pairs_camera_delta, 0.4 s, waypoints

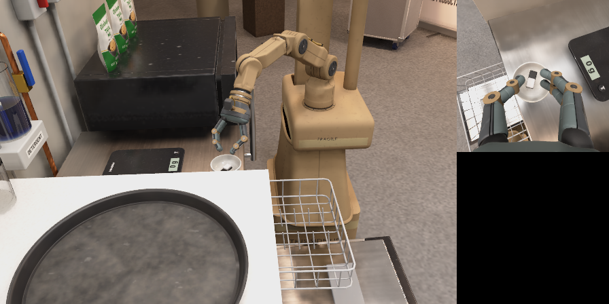R -6 -11 1086, -27 96 -7, -93 -24 27, 22, tips 0 -19 122, 10 17 123, -10 17 123. Camera 1413, -6 -82 -57

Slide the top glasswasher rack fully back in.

position x=+51 y=+6 z=+8 rotation rx=+7.2 ry=-3.1 rz=+2.3 grip=-11 thumb thumb_x=+0 thumb_y=+6 thumb_z=+0 index index_x=+0 index_y=-5 index_z=+0 middle middle_x=+0 middle_y=-5 middle_z=+0
